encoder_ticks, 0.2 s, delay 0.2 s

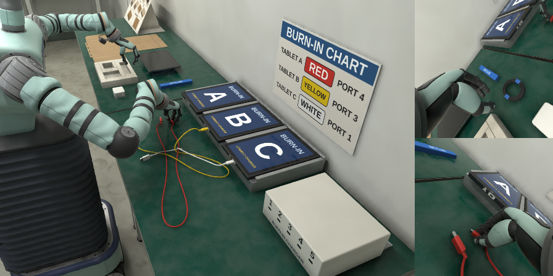R joints 54 44 -54 109 55 -80 86, 520 -76 14, -3 17 -99, 98 20 1, 4, tips 13 31 105, 18 47 107, 3 48 106. L joints 27 78 -13 136 82 -87 73, 437 278 133, 0 0 -100, -99 17 0, 20, tips 13 -23 104, 18 -55 105, 3 -56 105. Torso joints 193. Base. Camera 244 -1178 720, 30 76 -58, 93 -36 0
2662,2543,1437,3290,2675,1137,3027,4,13,31,105,18,47,107,3,48,106,2353,2939,1900,3593,2986,1053,2883,20,13,-23,104,18,-55,105,3,-56,105,193,0,0,2048

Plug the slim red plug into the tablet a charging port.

2661,2543,1436,3289,2675,1138,3027,0,17,65,86,16,25,94,4,37,100,2354,2939,1900,3593,2986,1052,2883,21,13,-23,104,18,-56,105,3,-56,105,193,0,0,2048
